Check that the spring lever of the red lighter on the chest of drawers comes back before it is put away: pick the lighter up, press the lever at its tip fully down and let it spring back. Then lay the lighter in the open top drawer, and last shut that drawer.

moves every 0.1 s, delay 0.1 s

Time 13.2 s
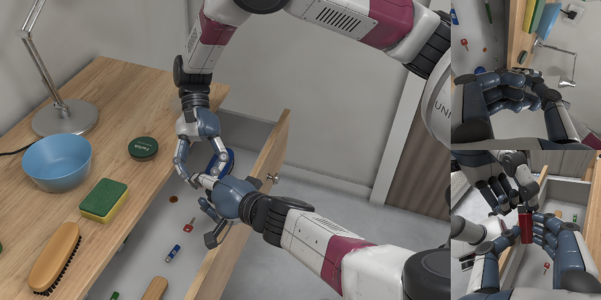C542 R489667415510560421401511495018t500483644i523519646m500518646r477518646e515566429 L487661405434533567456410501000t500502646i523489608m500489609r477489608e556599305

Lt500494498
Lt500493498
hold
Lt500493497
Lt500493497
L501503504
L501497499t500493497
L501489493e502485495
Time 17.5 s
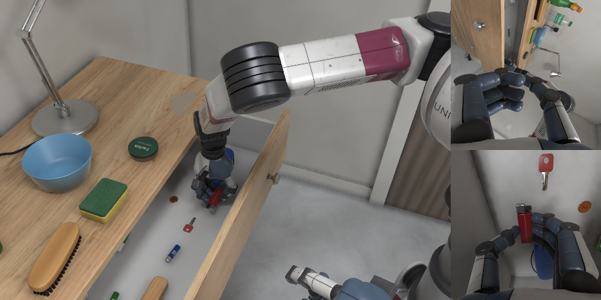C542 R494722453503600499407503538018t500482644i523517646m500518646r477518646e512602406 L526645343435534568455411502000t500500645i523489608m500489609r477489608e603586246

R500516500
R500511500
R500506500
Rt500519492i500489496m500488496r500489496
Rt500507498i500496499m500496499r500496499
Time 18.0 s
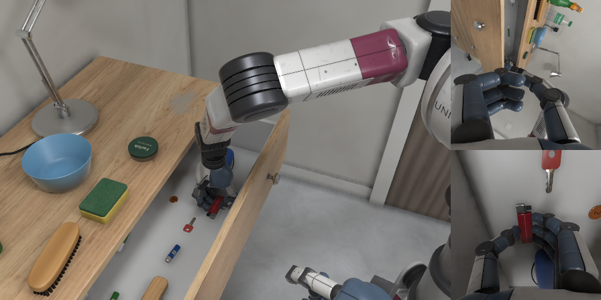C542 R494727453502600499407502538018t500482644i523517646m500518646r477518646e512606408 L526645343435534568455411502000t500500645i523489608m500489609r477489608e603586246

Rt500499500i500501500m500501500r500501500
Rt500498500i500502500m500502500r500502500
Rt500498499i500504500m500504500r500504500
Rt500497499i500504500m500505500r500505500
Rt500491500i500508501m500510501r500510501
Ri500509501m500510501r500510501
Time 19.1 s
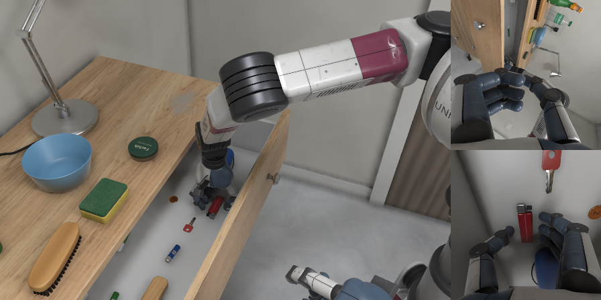C542 R495727453502600499407502538043t500471645i523531646m500531646r477532646e512606408 L526645343435534568455411502000t500500645i523489608m500489609r477489608e603586246

Ri500502501m500501501r500500501
Ri500501501m500500501r500498501
Rm500499500
R500493500m500499500r500497500
R500479500i500500501m500498500r500497500
R500463500i500497500m500497500r500497500e503472491
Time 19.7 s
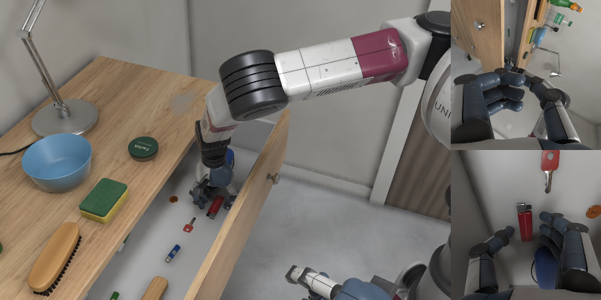C542 R494723453502600499407502538043t500470645i523532647m500531647r477530647e512602407 L526645343435534568455411502000t500500645i523489608m500489609r477489608e603586246

R501452500i500497499m500497500e506464488
R500446500e508459489
R500444500e510460490
R502445499e514461486
R504445497501500499500e518462482
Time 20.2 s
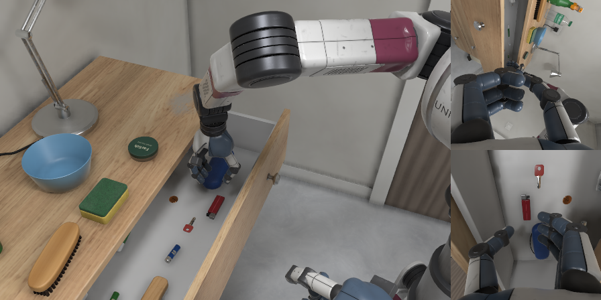C542 R495695452502600499407502538040t500470645i523528646m500528647r477529647e517581401 L526645343435534568455411502000t500500645i523489608m500489609r477489608e603586246

R512455487505500500500t500499500e525467472
R525472474511499502500e535467462
R528488473512498502500e531466475
R516495486507499501500e513466508
R504500498e498468533
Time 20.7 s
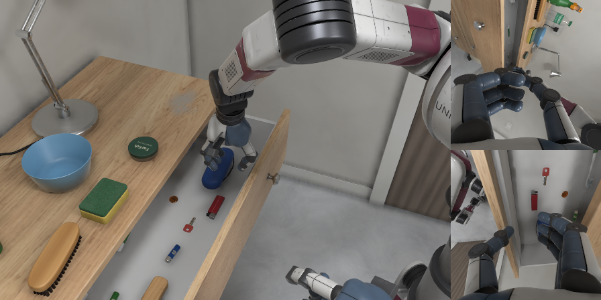C542 R504681443499599513407494536041t500470645i523528646m500528647r477528647e530563391 L526645343435534568455411501000t500500645i523489608m500489609r477489608e603586246

Re493473541
Re494478538
R500499498e496483534
Re497487530
Re498490526
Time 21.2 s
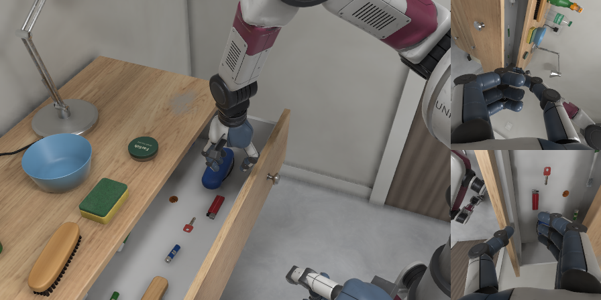C542 R504682443499599513407494536041t500470645i523528646m500528647r477528647e527552410 L526645343435534568455411502000t500500645i523489608m500489609r477489608e603586246

R509500491504499501500t500499500i500501500m500501500r500501500e505493503
R525499474510498503500e518497462
R528498471512498503500e522501449
R517499484e512501473
Re502499499
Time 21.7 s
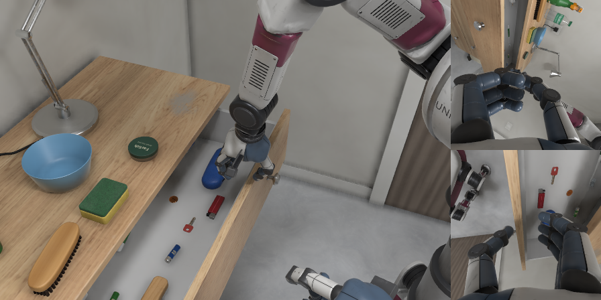C542 R512681435495597525406487533042t500469645i523529646m500529647r477529647e533550400 L526645342435534568455411501000t500500645i523489608m500489609r477489608e603586246

Re498498508
R500500501e497498510
Re497498508
Re498498506
Re498498506
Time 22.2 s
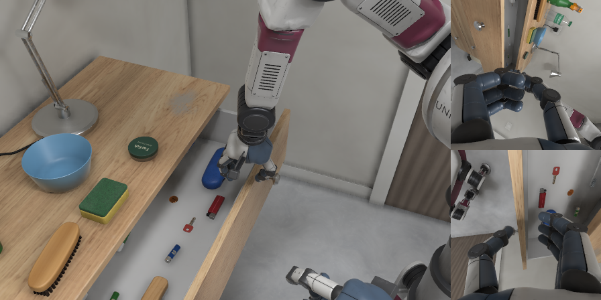C542 R512681435496597525406487533042t500469645i523529646m500529647r477529647e532549404 L526645343435534568455411502000t500500645i523489608m500489609r477489608e603586246

Re498498507
Re499498507
Re499499507
Re498498507
Re498498508
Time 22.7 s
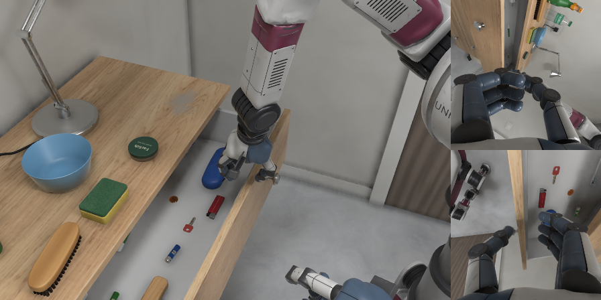C542 R512681435496597524406488533042t500469645i523529646m500529647r477529647e531548407 L526645343435534568455411502000t500500645i523489608m500489609r477489608e603586246

R500500500e498498509
Re498498511
Re497498513
Re496498517
Re495498523
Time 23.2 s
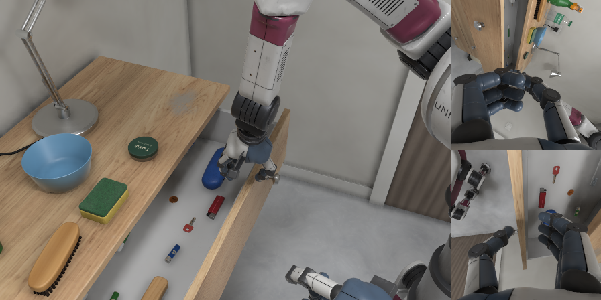C542 R512681435496597524406488533042t500469645i523529646m500529647r477529647e530547414 L526645343435534568455411502000t500500645i523489608m500489609r477489608e603586246

R507500493504500501500t500499500i500501500m500501500r500501500e500499502
R522499477510499503500e517504449
R528499471512498503500e523507434
R519499481508499502500e509503475 L501500497
R506501496e489500522
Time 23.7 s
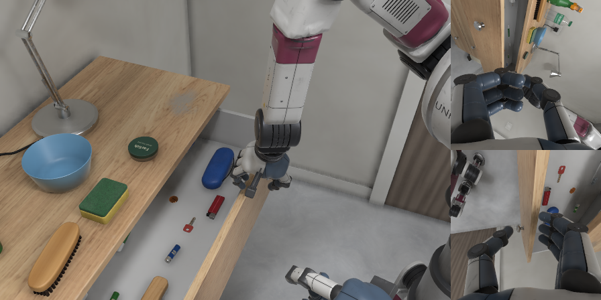C542 R521681426492592537406480529044t500468645i523530646m500530647r477530647e535548400 L526645342435534568455411501000t500500645i523489608m500489609r477489608e603586246

Re481498544
Re480501549 L499500502
Re480505551
Re481509551
Re483514551 L500500501
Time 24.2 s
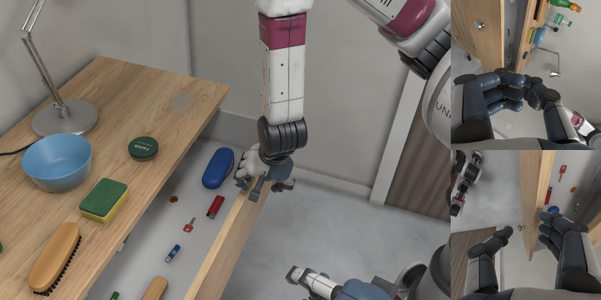C542 R521681427492593537406480529044t500468645i523530646m500530647r477530647e525550425 L526645343435534568455411502000t500500645i523489608m500489609r477489608e603586246

Re485518551
R501500499e487522550
Re489525547
Re492528545
R502501498501500500500i500501500m500501500e492530534
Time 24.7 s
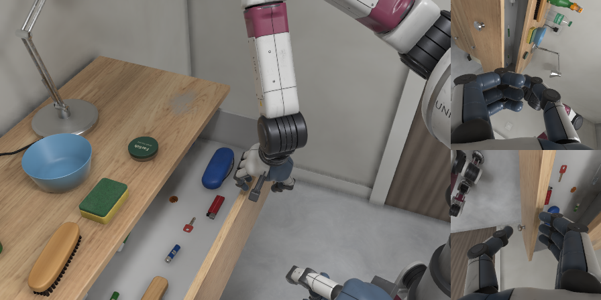C542 R521681427492593537407480530044t500468645i523530646m500530647r477530647e519562450 L526645343435534568455411502000t500500645i523489608m500489609r477489608e603586246

R513504485507498502500e486524484
R524510473514497505500e482520430
R524521470517495508500e484529408
R515532475516494509500
R505544484514492509500
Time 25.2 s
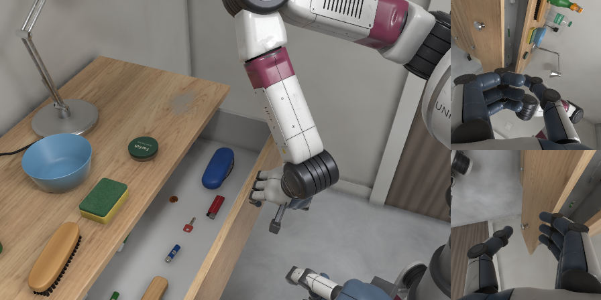C542 R529689416481581556408466518045t500468645i523531646m500531647r477530647e512577421 L526645343435534568455411502000t500500645i523489608m500489609r477489608e603586246

R498549490512491510500e505559437
R489544495510492509500
R481535501508494507500
R475520507504497504500
R471507511501498502500
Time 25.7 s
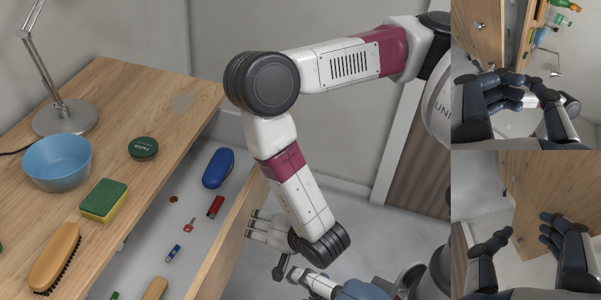C542 R522709415464566566412452500045t500468645i523531646m500531647r477530647e514600401 L526645343435534568455411502000t500500645i523489608m500489609r477489608e603586246

R465501514498498504500
R459500517497496507500e492497523
R450500522497496509500r500505500e490498530
R447500523496497509500i500507501m500507500r500507500
R449499523496497509500i500508501m500508501r500508501
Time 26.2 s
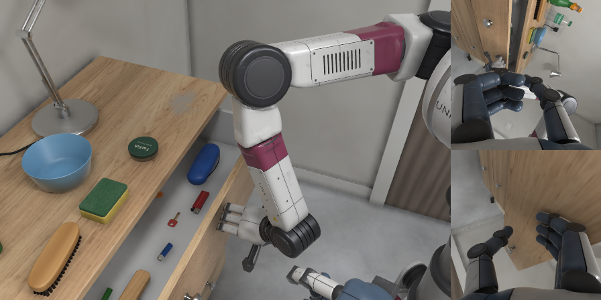C542 R502709423452564561418442496039t500468645i523525646m500525646r477526646e511598410 L526645343435534568455411502000t500500645i523489608m500489609r477489608e603586246

R451499522496497509500i500509501m500509501r500509501
R452499521496496509500i500509501m500509501r500509501
R454498520497497508500i500510501m500510501r500510501
R461498517498498506500m500511501r500511501
R469498513i500511502r500511502
